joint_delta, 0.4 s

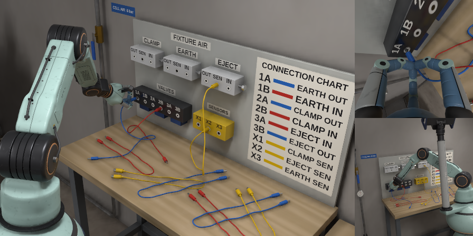R joints -39 47 86 -110 31 -49, 623 391 136, 81 10 -58, -58 -3 -81, 1, tips 0 -7 132, 8 4 133, -8 3 134. Torso joints 280. Base. Camera -397 -860 880, 64 61 -46, 69 -72 0

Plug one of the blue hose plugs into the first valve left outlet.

R504506487506495489499t500505497i490495493m512495491 B500500500
